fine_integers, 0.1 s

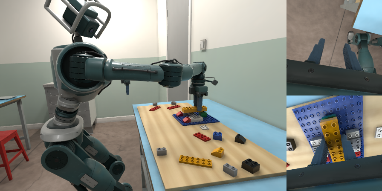R 591 -149 74, 0 0 -100, -16 -99 0, 31. L 328 398 90, 0 0 -100, -16 -99 0, 43. Base. Camera 80 -852 325, 28 94 -21, 95 -30 -5
59071,-14892,7366,-31313,2491,39,3058,32785,39822,8967,-31299,2579,-5,4256,0,0,0

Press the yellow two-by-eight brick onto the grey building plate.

59090,-14852,7213,-31349,2433,-23,0,32784,39816,8966,-31300,2583,-7,4256,-4,1,0
